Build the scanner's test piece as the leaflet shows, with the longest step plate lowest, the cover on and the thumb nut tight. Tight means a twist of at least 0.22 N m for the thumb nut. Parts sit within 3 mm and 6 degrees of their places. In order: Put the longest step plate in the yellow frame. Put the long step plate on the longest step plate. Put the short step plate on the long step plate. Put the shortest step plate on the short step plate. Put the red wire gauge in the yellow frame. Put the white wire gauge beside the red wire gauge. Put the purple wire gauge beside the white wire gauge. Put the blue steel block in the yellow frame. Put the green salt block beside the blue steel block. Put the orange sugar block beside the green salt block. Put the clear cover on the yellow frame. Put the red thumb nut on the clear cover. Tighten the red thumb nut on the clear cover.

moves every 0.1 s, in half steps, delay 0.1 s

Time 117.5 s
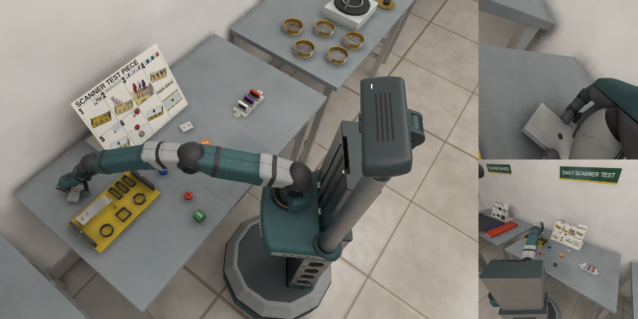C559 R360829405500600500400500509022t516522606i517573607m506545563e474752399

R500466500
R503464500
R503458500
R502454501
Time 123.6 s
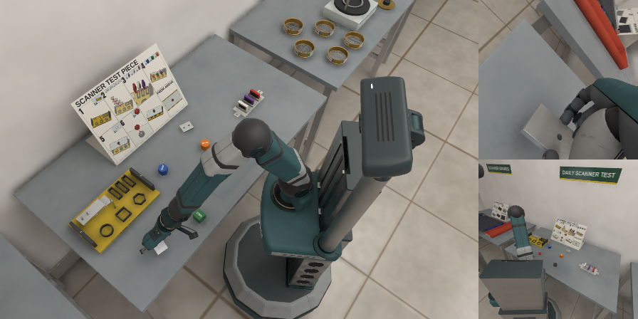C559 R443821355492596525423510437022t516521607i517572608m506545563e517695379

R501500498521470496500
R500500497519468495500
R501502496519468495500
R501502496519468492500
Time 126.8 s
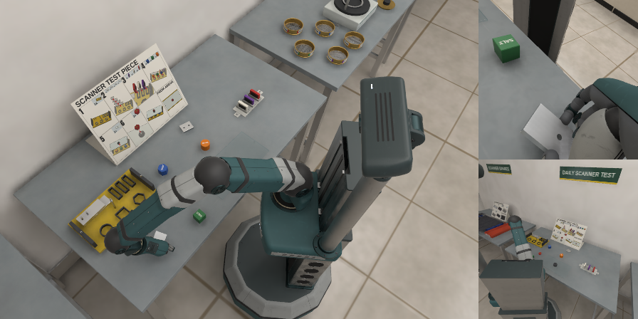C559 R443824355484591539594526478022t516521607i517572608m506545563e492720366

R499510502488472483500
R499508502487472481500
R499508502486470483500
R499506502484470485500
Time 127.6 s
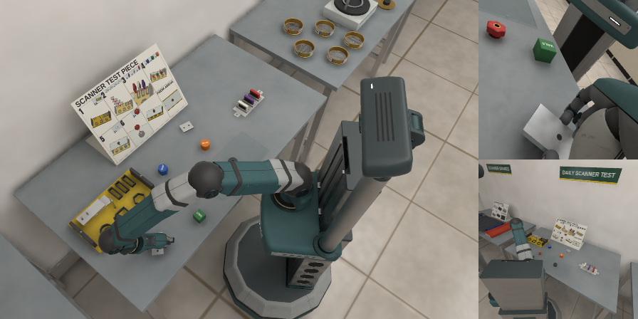C559 R443827355495599514599502516022t516521607i517571608m506545563e488726366

R500500500493490496500
R500500500497494497500
R500500500498496499500
hold
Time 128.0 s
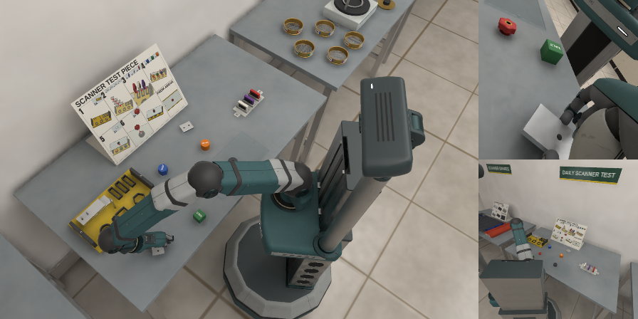C559 R443827355497600509597501523022t516521607i517571608m506545563e487727366

R500498500500500500500
hold
R500500500
R500504500
R502506501
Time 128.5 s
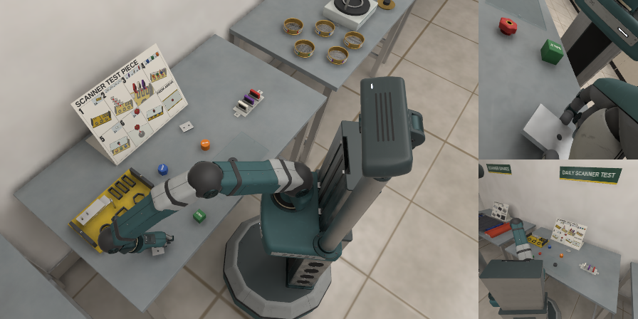C559 R443827355497600509597501523022t516521607i517571608m506545563e487727366

R502508501
R500510503
R499512502
R500512500
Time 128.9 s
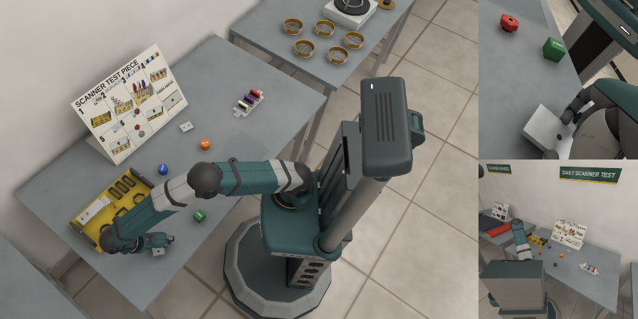C559 R443829355497600509597501523022t516521607i517571608m506545563e487727366

R501508498
R500504500
R500504500
R500504500
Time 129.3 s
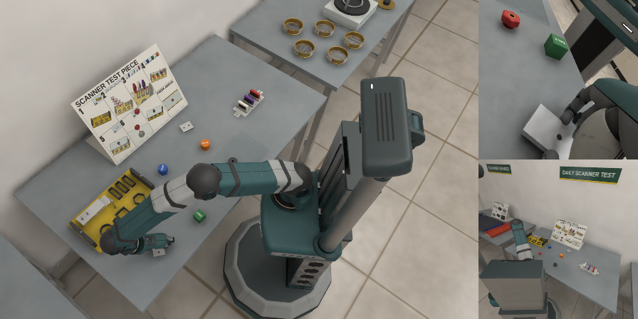C559 R443831355497600509597501523022t516521607i517571608m506545563e486729366

R500502500
R500502500
hold
R500502500
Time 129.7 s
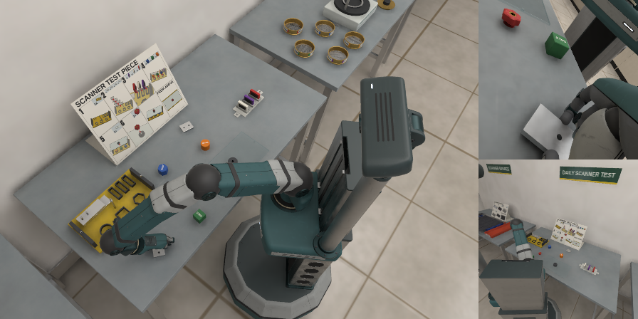C559 R443832355497600509597501523022t516521607i517571608m506545563e486729366

R500502500
R499502502
R500502500
R500502500
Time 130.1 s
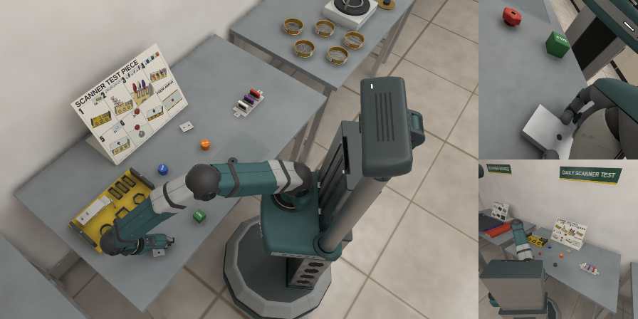C559 R443832355497600509597501523022t516521607i517571608m506545563e486729366

R500502500
hold
R500502503
hold
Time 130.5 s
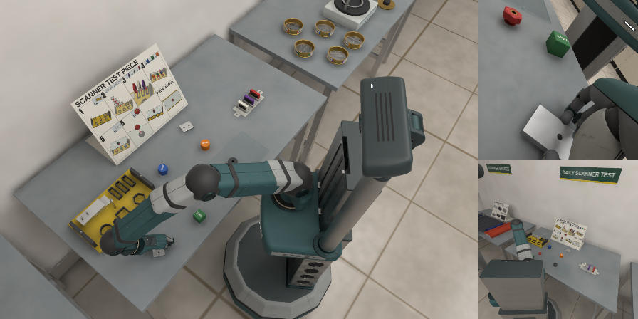C559 R443833355497600509597501523022t516521607i517572608m506545563e486730366

R500500500
hold
Rt501503499i500497499
Rt500501500i500499500
Rt500499500i500501500
Rt499497500i500503500
Rt498495501i500505500
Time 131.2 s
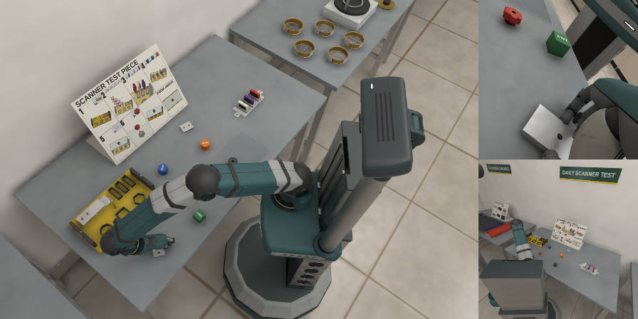C559 R443833355497600509597501523024t516520607i517573608m506545563e486730366

Rt498494501i499506500m500499505
Rt499496501m500500506
Rt500497500i499502500m500500506
Rm500500506
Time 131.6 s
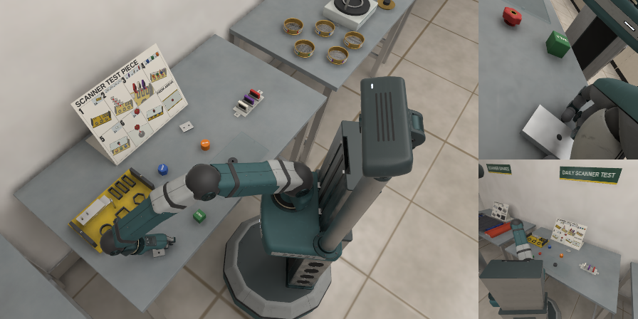C559 R443833355497600509597501523031t514516608i516579608m506544568e486730366

R500500500m500499505
Rt501499500
R499498502t501499500m500500502
Rt502500500
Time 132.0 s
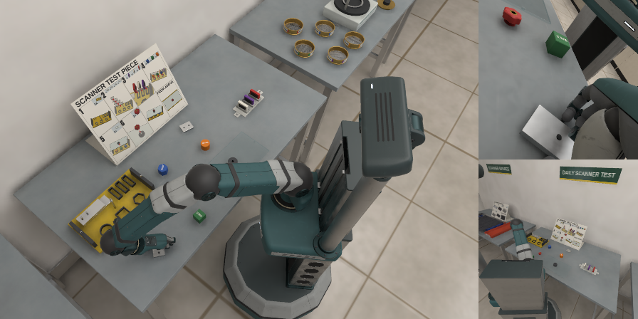C559 R443833355497600509597501523032t515515607i516579608m506543573e486729366

R502494501t501501500
R502490501
R501484498
R498480499
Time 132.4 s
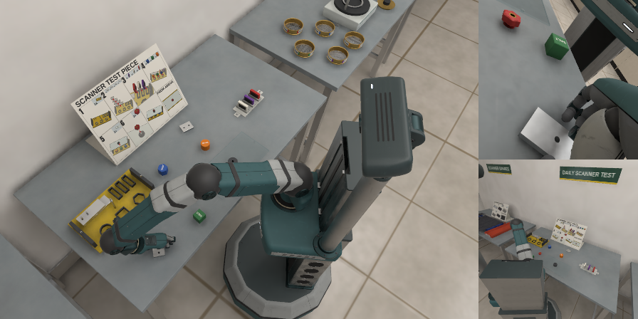C559 R443831355497600509597501523031t516515607i516579608m506544574e486729366

R498478499
R500476500
R500476500
R500478500
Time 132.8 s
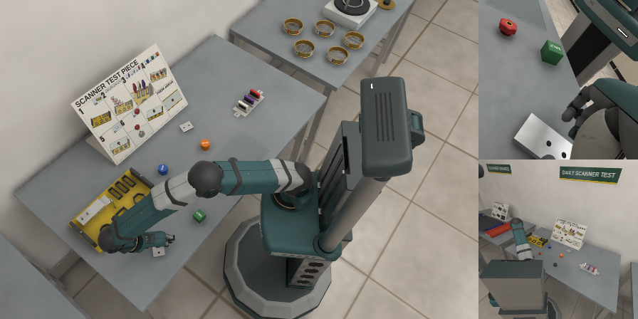C559 R443826355497600509597501523031t516515607i516579608m506544574e488726366

R500484500
R500490500
R500494500
hold
